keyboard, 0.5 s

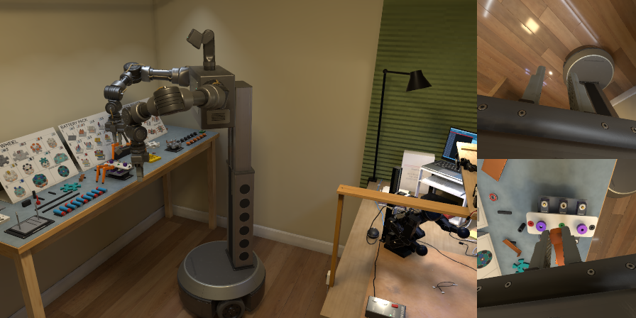R -681 710 2075, 0 100 1, 99 0 -13, 17. L -434 701 1578, 0 100 0, -9 0 100, 34. Base. Camera 900, 0 36 93, 100 0 0

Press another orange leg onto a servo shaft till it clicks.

R> d18 f65 s86 e15 x17
